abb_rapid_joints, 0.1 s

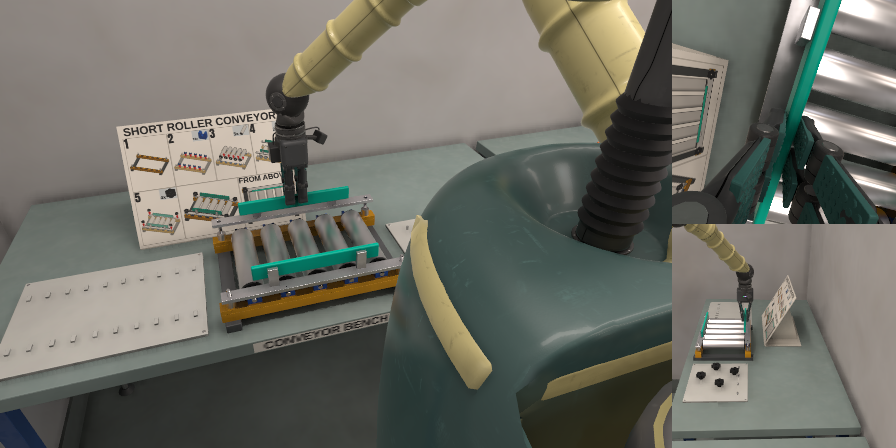R joints 135 -4 35 95 -29 -48 -39, 719 108 139, 0 0 -100, -100 3 0, 10. Torso joints 605. Base. Camera -157 282 659, 79 -24 -56, -31 -95 -2
MoveAbsJ [135.0,-4.0,34.7,95.2,-29.4,-47.7,-39.0], vmax, fine, tool0;
g_MoveTo 9.8;
Set_torso [604.9];
Set_base [0.0,0.0,0.0];

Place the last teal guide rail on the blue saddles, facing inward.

MoveAbsJ [134.7,-4.2,34.4,95.4,-29.6,-47.1,-38.9], vmax, fine, tool0;
g_MoveTo 0.0;
Set_base [0.1,0.0,0.0];
